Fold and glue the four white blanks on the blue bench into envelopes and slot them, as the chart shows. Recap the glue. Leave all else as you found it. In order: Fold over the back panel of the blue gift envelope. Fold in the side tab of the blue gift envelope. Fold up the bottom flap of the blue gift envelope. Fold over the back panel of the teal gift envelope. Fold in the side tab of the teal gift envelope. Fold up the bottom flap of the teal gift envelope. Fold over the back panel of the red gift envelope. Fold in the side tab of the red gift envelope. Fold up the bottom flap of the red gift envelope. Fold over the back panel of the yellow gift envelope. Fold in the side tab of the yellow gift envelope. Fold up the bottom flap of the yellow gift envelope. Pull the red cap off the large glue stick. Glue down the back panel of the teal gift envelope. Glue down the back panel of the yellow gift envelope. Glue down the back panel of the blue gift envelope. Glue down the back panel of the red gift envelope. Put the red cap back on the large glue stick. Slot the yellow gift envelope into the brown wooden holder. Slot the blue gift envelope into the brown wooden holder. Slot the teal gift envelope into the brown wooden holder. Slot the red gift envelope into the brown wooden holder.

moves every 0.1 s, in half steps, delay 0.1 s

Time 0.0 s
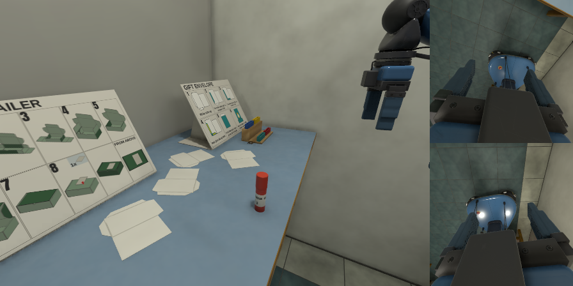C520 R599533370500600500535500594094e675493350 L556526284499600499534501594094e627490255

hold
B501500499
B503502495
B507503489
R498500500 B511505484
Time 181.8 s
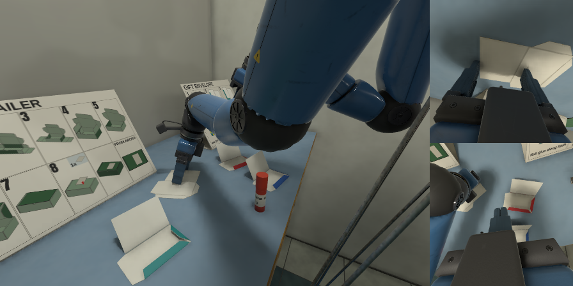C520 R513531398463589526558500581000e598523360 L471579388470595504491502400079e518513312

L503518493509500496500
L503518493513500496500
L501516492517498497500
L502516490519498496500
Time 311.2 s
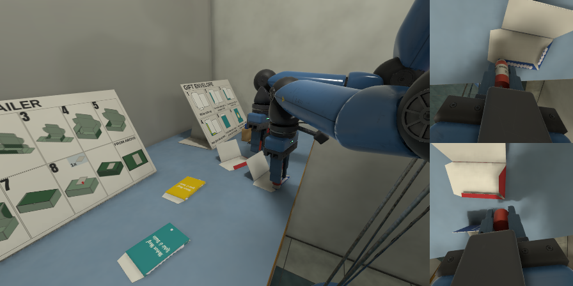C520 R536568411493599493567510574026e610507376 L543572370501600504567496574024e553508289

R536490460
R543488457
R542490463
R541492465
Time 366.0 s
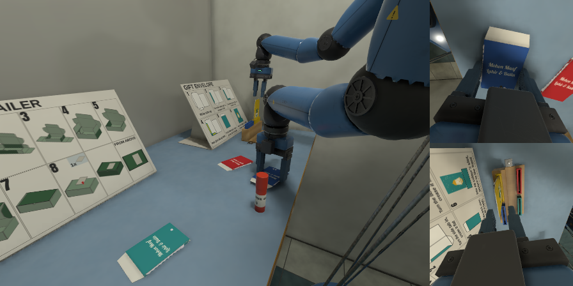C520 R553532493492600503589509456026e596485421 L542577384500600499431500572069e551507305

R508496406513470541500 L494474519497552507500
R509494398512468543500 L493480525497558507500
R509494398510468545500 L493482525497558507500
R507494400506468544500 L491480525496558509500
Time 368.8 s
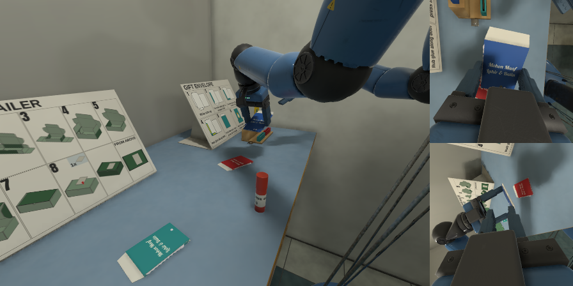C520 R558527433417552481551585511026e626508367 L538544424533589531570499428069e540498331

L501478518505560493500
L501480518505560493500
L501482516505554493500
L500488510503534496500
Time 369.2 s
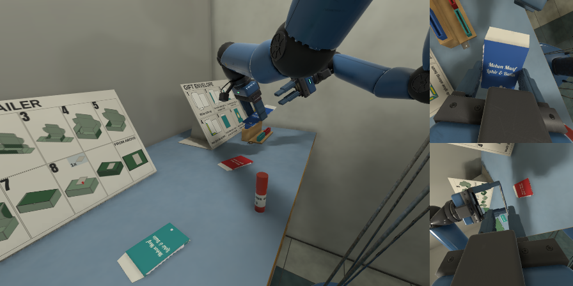C520 R558527433417552481551585511026e626508367 L539540427547586518536500407069e536490341

hold
hold
hold
hold
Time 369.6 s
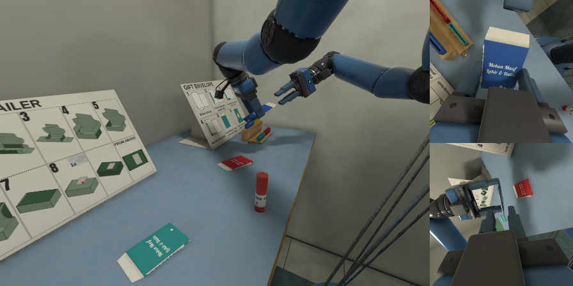C520 R558527434417552481551585511026e626508367 L539539429551585512522500402069e534486346

R487510495
R471520492
R465522491
R469516492
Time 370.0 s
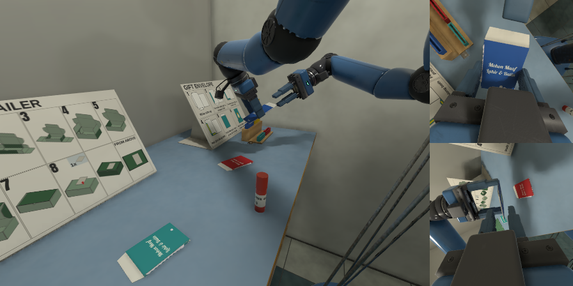C520 R554530432417552481551585511026e627508367 L539539429551585512522500402069e534486346

R481508494
hold
R500500500
hold
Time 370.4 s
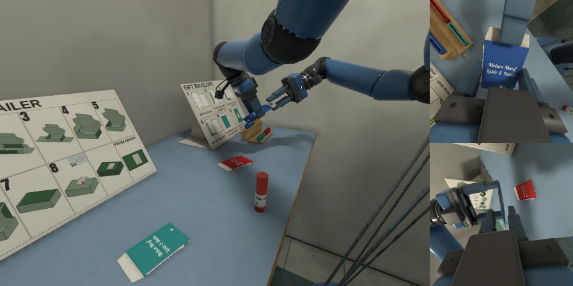C520 R550532431417552481551585511026e626508367 L539539429551585512522501402069e534486346

R500500500500500500474
hold
hold
hold
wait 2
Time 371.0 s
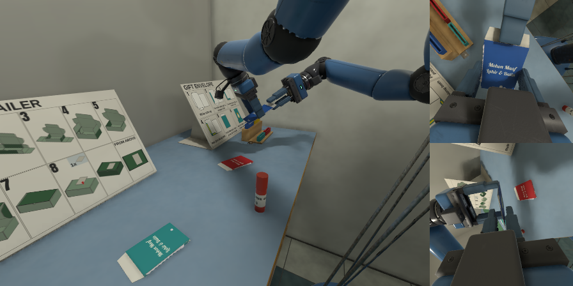C520 R550532431417552481551585511005e626508367 L539539429551585512522500402069e534486346

L500500500500500500504
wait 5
L500500500500500500516
hold
hold
hold
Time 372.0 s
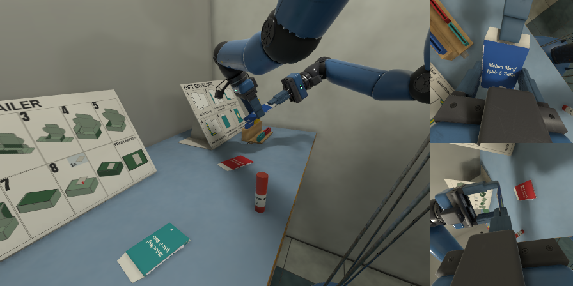C520 R550532432417553481552585511000e626508367 L538539429551585512522500402069e534486346

hold
hold
hold
hold
L493484497
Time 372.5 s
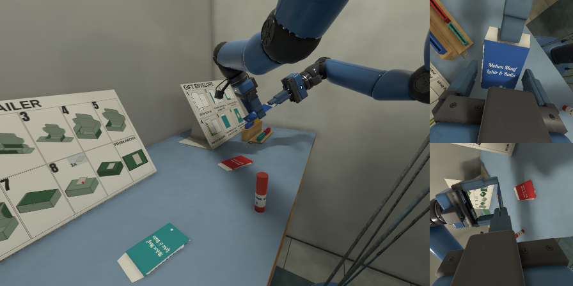C520 R550532431417552481551585511000e627508367 L538539429551585512522500402085e534486346

L475456491
L473452493
L485474495
hold
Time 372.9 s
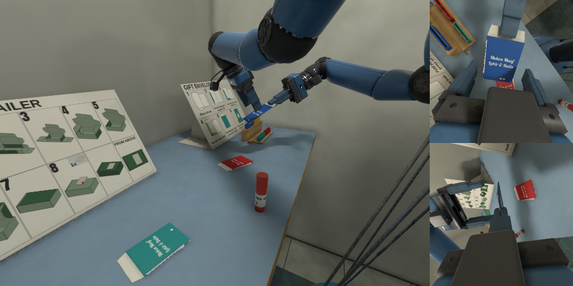C520 R550532431417552481551585511000e627508367 L534531427551585512522501402085e532485346

hold
hold
R490496531507516483500 L484508479499474504500
R481492559513530464500 L468516453497448506500
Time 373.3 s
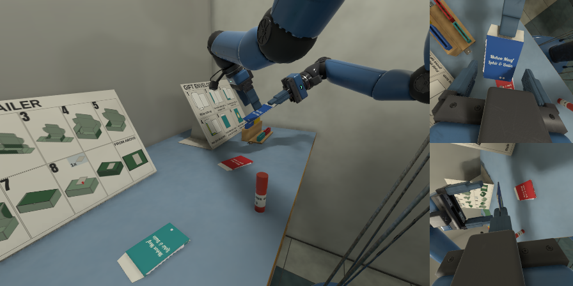C520 R549532434419557486556582510000e626508368 L533532426549586515529501404085e532488342

R479490567513534456500 L463520440495438505500
R481490568509536455500 L462518442495438507500
R481490570506536456500 L461518446493440507500
R483490570504536456500 L461520450493440507500
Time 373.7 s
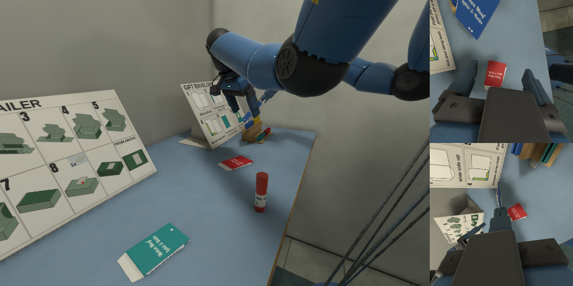C520 R545529449442581510581559496000e619507379 L524536413533589531570499428085e537500324

R485492568500536455500 L461522448493440507500
R486490564498536455500 L460522444493440505500
R486486563494536454500 L461524440491440502500
R486484561492536456500 L463524438492440500500
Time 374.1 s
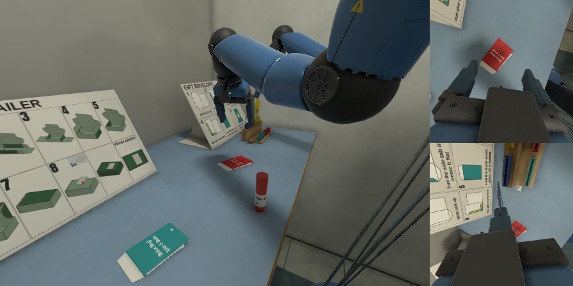C520 R542527464477595519592528471000e603501396 L515541401514592537594499467085e542505310

R486482561490536455500 L463524440490438500500
R490482555489532459500 L464522442490438500500
R496488534492520476500 L464522442490440500500
R500496510 L465522438490440500500
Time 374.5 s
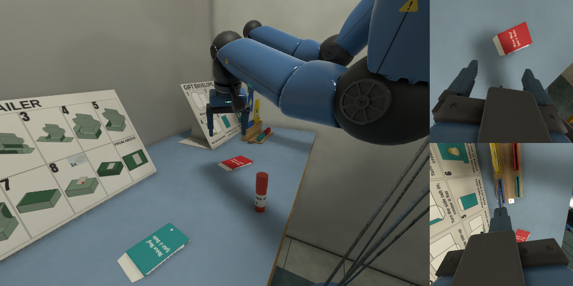C520 R540524474506599514587501451000e589490408 L508545390499594534600498508085e545507302

L466520434490440500500
L466518432492440499500
L466520434493438497500
L465520438493438495500
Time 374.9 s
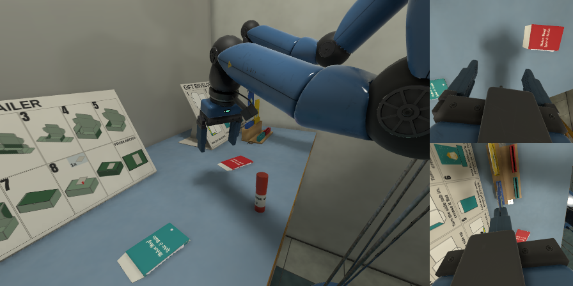C520 R540523475508599513586500450000e587488410 L499551374486596522582499557085e549508294

L465520438493440493500
L467520439493440493500
L470520435493440493500
L472518436495440493500
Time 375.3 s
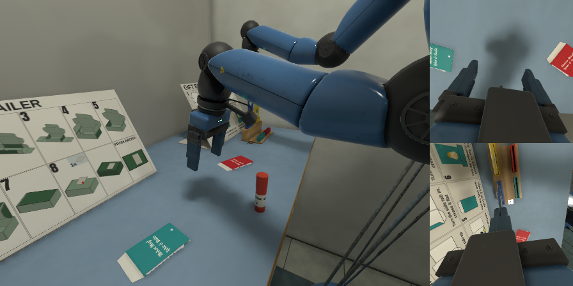C520 R540524475508599513587500450000e587488410 L491555360484598510548499588085e551508292

L471518438495440493500
R500498500500500498500 L471520438496440491500
L469520439498438491500
L466520441500438492500
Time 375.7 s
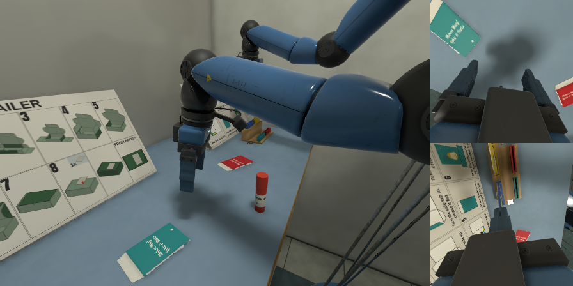C520 R540523475508599514587500450000e587488410 L484560346488599501502499600085e551508291

L468518441500440492500
L473518440501440492500
L473518440501440492500
L471518439501440492500
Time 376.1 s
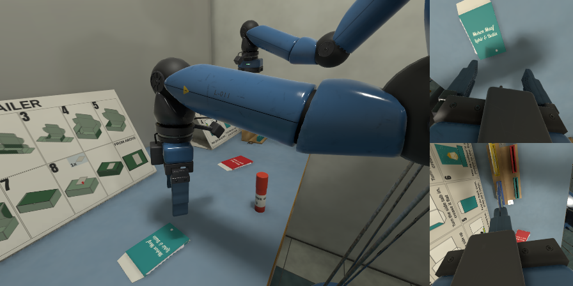C520 R540524475508599514587500450000e587488410 L478564333495600498457499590085e549508291

L468518441503440493500
L470518445503444493500
L480510466501466496500
hold
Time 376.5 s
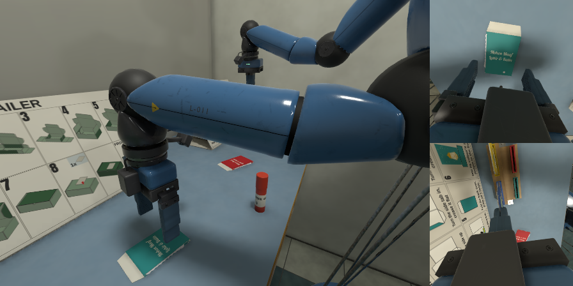C520 R540524475508599514587500450000e587488410 L472568322501600500426501568085e546508292

hold
hold
L502500500500500500500
L500500500
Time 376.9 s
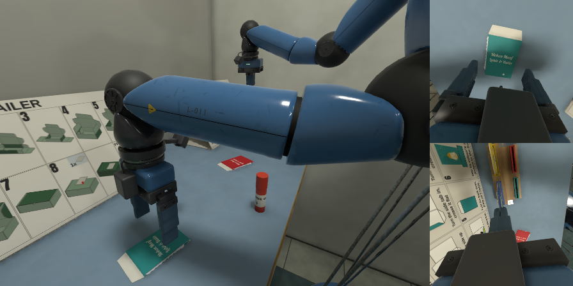C520 R540524475508599514587500450000e587488410 L472567322501600499426501567085e546508292

R498508498
R498520500
R498528500
R500530502500502502500
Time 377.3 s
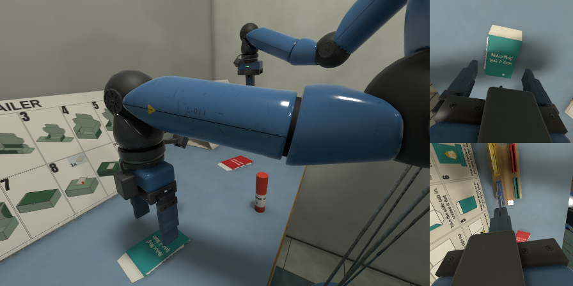C520 R539527475509599514587499450000e587488410 L472568322501600499426501567085e546508292

R500524502
hold
hold
hold
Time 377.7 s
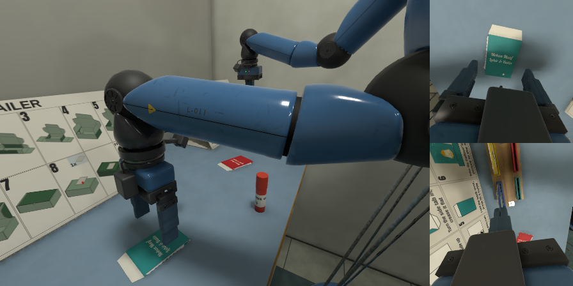C520 R539531475508599513586500449000e588488409 L472568322501600499426501567085e546508292

R500502500
R500508500
R500510500
R498510498
R498510498
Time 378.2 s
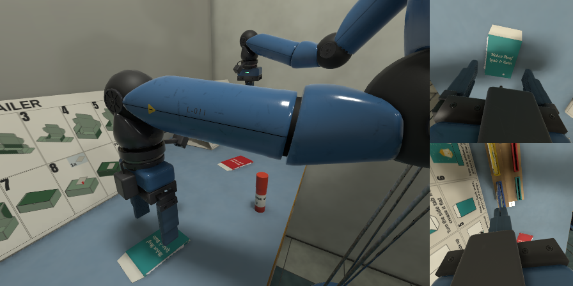C520 R539532475508599513586500449000e588489409 L472568322501600499426501567085e546508292

R499508496
R499506496498500502500
R497504495495500503500
R500504500495500503500
